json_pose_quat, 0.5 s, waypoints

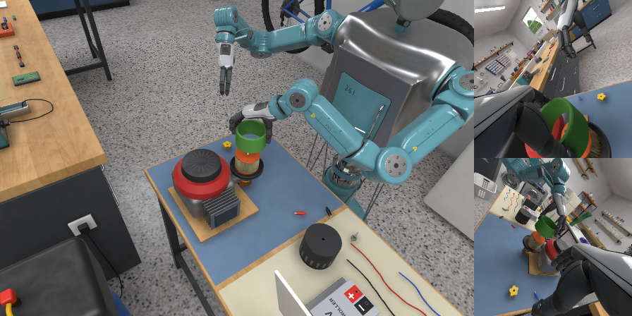R 454 -323 254, 6 8 -99, 62 78 10, 76, tips 15 1 125, 21 93 126, 4 93 126. L 524 -84 240, 6 -8 -99, -57 81 -10, 95, tips 15 10 123, 21 -105 125, 4 -96 125. Base. Camera 965 438 846, -42 -55 -72, -82 57 4
{"right": {"position": [0.454, -0.323, 0.254], "rotation": [0.017, 0.329, 0.943, 0.048], "gripper": 0.076, "thumb": [0.015, 0.001, 0.125], "index": [0.021, 0.093, 0.126], "middle": [0.004, 0.093, 0.126]}, "left": {"position": [0.524, -0.084, 0.240], "rotation": [0.015, -0.302, 0.952, -0.048], "gripper": 0.095, "thumb": [0.015, 0.010, 0.123], "index": [0.021, -0.105, 0.125], "middle": [0.004, -0.096, 0.125]}, "base": [0.000, 0.000, 0.000]}

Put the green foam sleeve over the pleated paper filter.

{"right": {"position": [0.454, -0.323, 0.255], "rotation": [0.018, 0.328, 0.943, 0.049], "index": [0.021, 0.092, 0.126]}, "left": {"position": [0.526, -0.083, 0.211], "rotation": [0.015, -0.294, 0.954, -0.049], "gripper": 0.080, "thumb": [0.014, -0.001, 0.125], "index": [0.021, -0.094, 0.127], "middle": [0.004, -0.090, 0.125]}}
